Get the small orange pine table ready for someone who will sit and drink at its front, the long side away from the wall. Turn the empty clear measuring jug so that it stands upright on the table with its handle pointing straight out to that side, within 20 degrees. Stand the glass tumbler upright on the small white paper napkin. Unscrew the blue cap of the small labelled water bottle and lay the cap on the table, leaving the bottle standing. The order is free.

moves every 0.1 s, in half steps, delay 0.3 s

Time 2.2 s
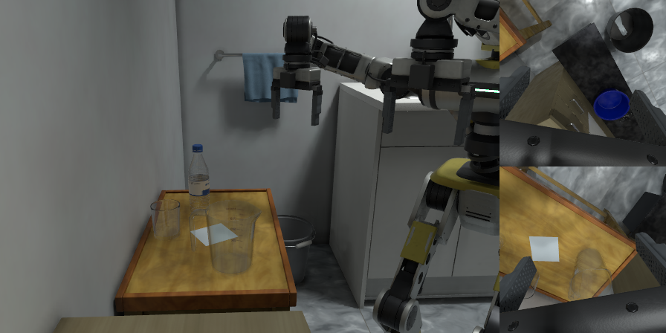C518 R529551505500600500574500433110e544511574 L575541422500600500574500433110e640504399

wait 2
R494502501498504500500
R488504502496508499500
R480506503493512497500e501514506
R472508504492518497500e503516510
R464512505489522495500e501524508
R458516504489526495500e497534505
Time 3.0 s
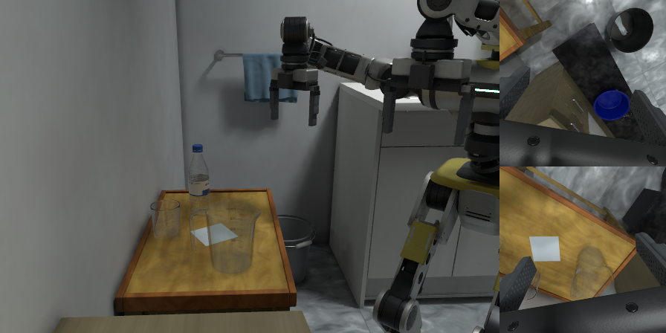C518 R527552505501600498571498430110e544513574 L575541422500600500574500433110e640504399

R454522503489528493500e494542503
R450530503487530492500e492548499
R447536499486532490500e491550495
R447542493488532490500e488552490
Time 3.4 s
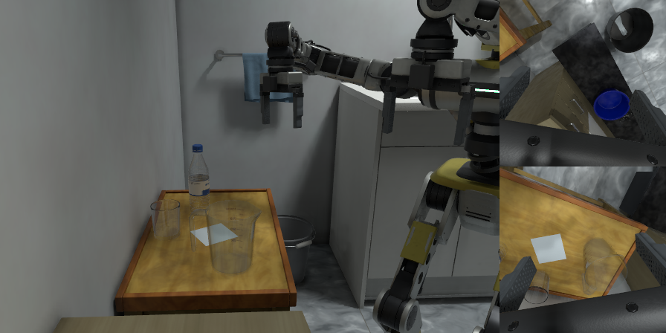C518 R518556506504599489556489418110e544520576 L575541422500600500574500433110e640504399

R448550487490532489500e483550482
R450556477492530489500e480548471
R451556469497528490500e476546461
R456556462499524490500e475538455
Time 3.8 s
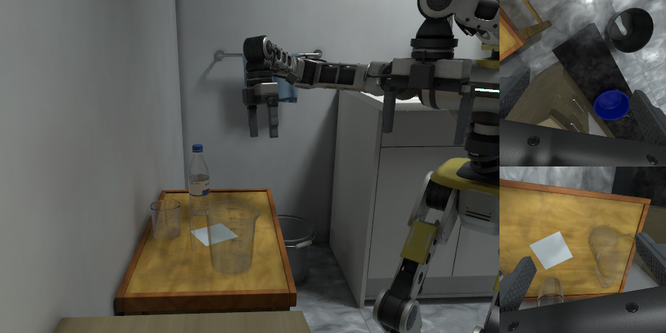C518 R508563505508598479537478410110e542528575 L575541422500600500574500433110e640504399

R459554455501522492500e474534447
R460550449505520495500e473526441
R462544445508518499500e473516435
R464534445510516503500e475506435
